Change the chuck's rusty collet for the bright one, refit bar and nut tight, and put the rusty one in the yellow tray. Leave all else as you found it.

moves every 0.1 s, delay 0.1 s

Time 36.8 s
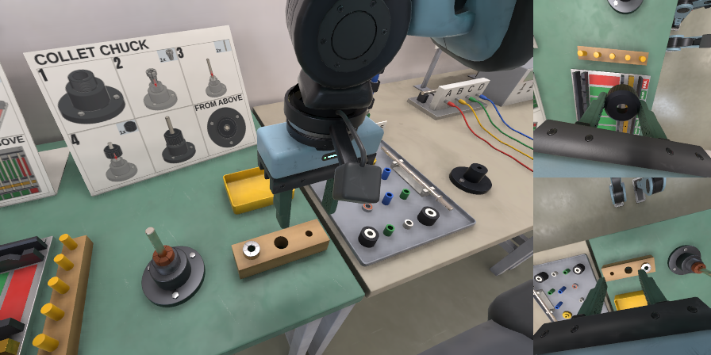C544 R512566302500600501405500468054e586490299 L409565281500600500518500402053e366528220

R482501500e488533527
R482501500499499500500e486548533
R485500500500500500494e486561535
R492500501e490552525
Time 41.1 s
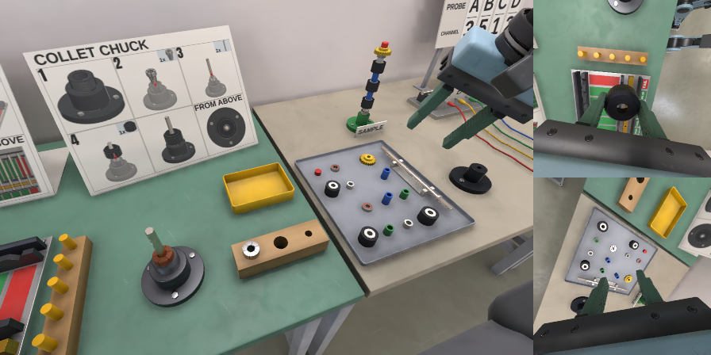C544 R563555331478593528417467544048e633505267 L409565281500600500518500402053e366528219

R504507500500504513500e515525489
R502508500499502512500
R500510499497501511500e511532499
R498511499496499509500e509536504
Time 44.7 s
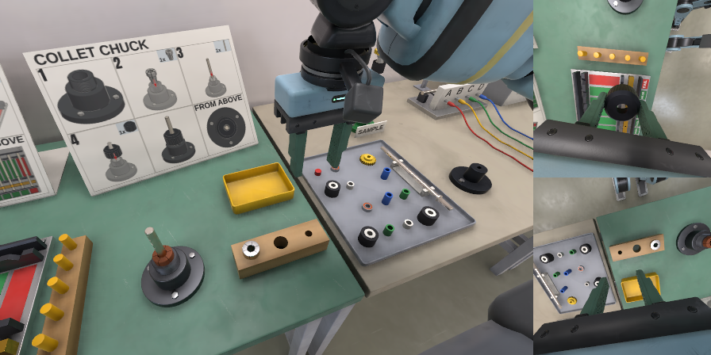C544 R519561319500600500405500468048e592529315 L409565281500600500518500402053e366528219

R476502492e480485503
R462502488e468487506
R453504486
R448505484
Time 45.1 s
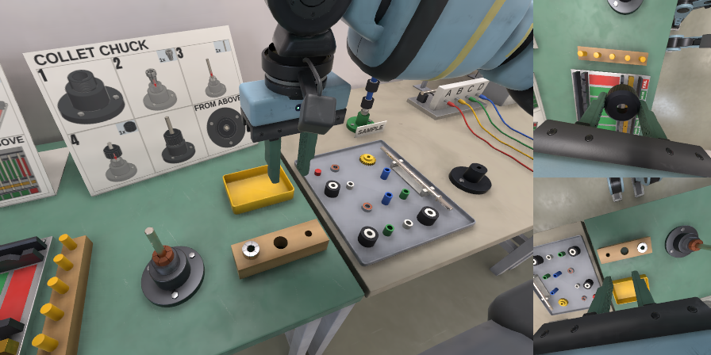C544 R506562316500600500405500468033e583525317 L409565281500600500518500402053e366528220

R448504484
R448504483
R449504483e451497496
R449505483e450495492
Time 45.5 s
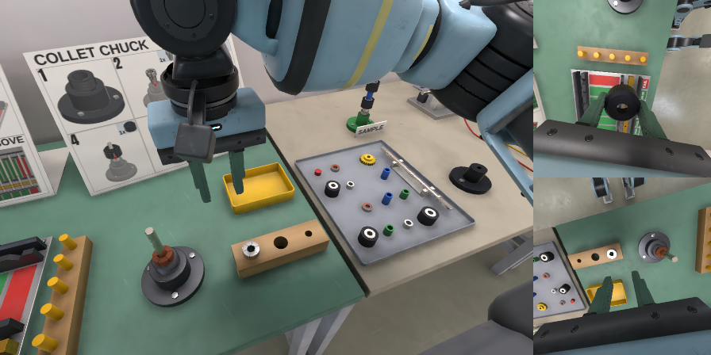C544 R481564308501600499405500468033e555524318 L409565281500600500518500402053e366528220

R451507484
R459516487
R470527491
R484533495
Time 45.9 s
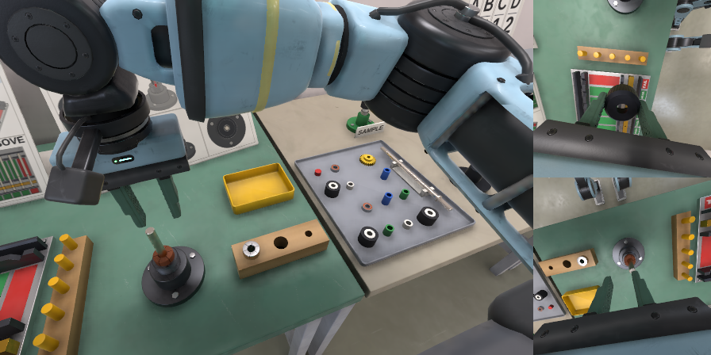C544 R464569303501600500405501468033e541524315 L409565281500600500518500402053e366528220

R495534498
R500527500
R500518500
R500509500
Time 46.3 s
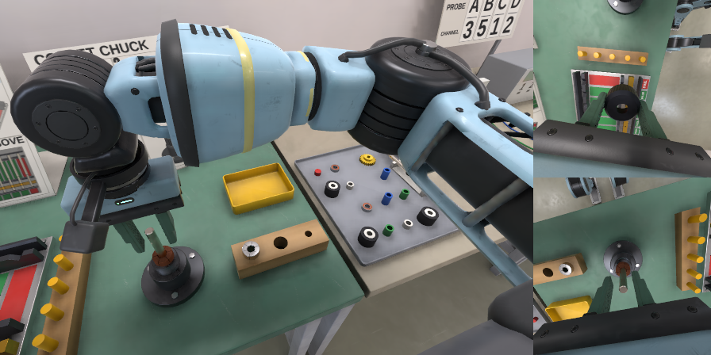C544 R461582302500600500405500468033e537532315 L409565281500600500518500402053e366528219

R500503500
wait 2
R500500499500500500484
R500500499500500500467
hold
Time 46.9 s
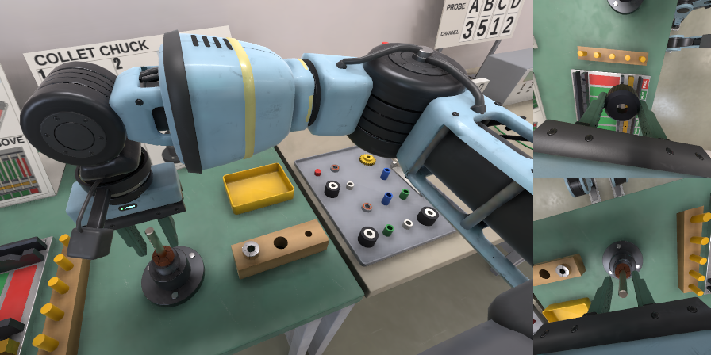C544 R461583302500600500405500468022e537533315 L409565281500600500518500402053e366528219

hold
R500500500
R500498500e499494499
R500488500
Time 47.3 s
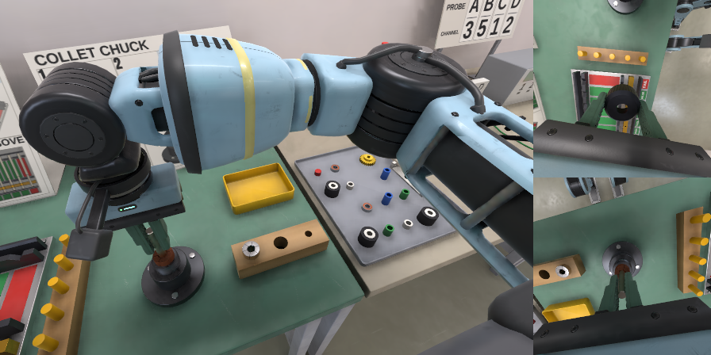C544 R461583302500600500405500468011e537532315 L409565281500600500518500402053e366528219

R500476500
R500466500
R502460500
R513464503
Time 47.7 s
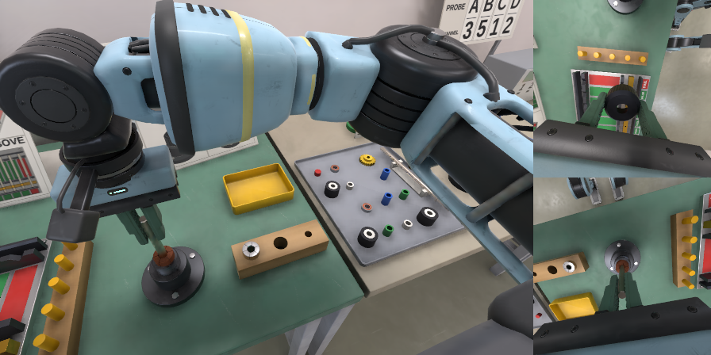C544 R461575302500600500405500468011e537528315 L409565281500600500518500402053e366528220

R526474507
R539491511e538497510
R546506512500500500500e545503511
R549514513e549509510
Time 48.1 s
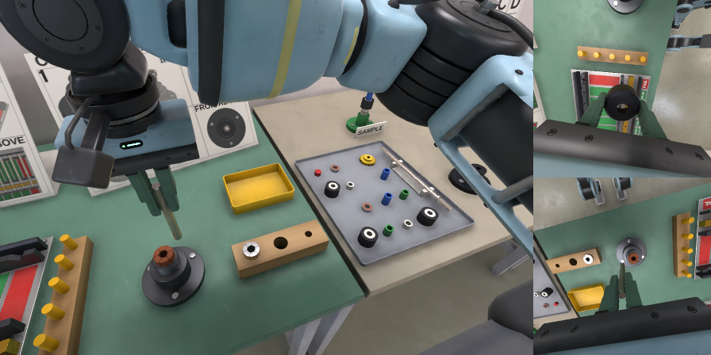C544 R471564305500600500405500468011e546523316 L409565281500600500518500402053e366528219

R549515513e549511507
R550515513
R550515513
R549516513
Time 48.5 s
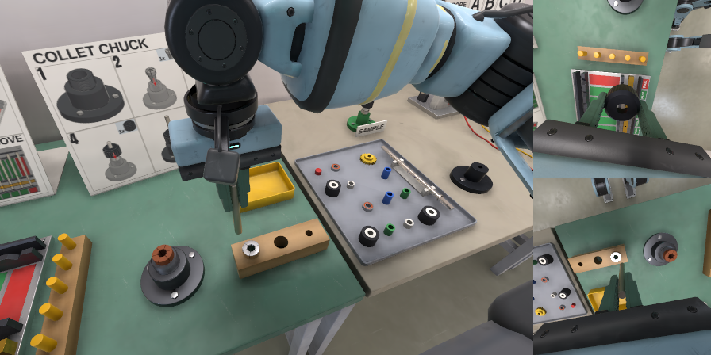C544 R493569310500600500405500468011e569527319 L409564281500600500518500402053e366528219

R549515513
R545513512e546510490
R537511510e539505489
R524512506e526506492
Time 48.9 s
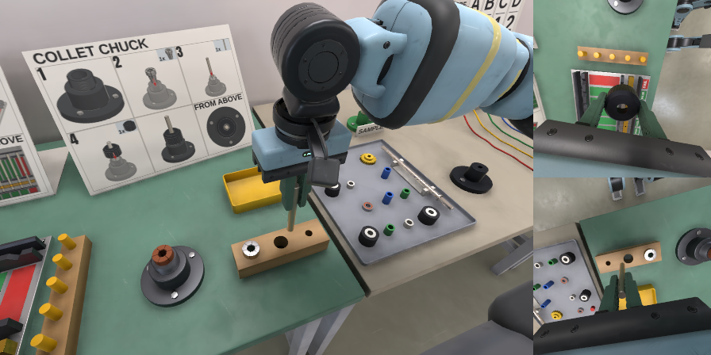C544 R514576315500600500405500468011e590533316 L409564281500600500518500402053e366528219

R511512503
R504507501
hold
hold
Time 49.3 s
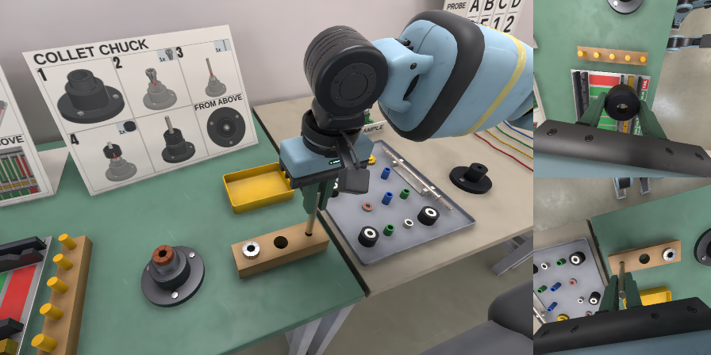C544 R521580317500600500405500468011e597535314 L409565281500600500518500402053e366528219

R500499500
hold
R499502501
R499505501
R500507500
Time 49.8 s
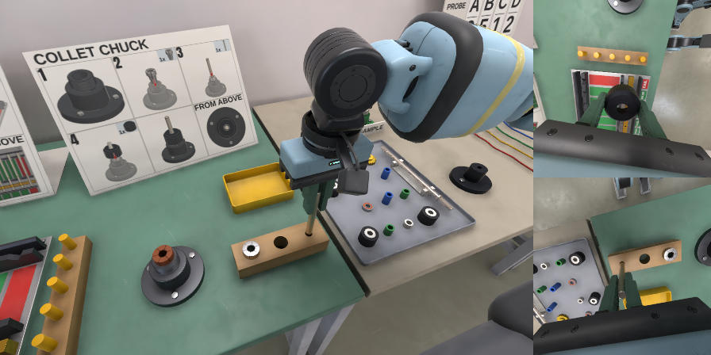C544 R521581317500600500405500468011e597535314 L409565281500600500518500402053e366528219

R501508500
R501513500
R500518499
R500517500
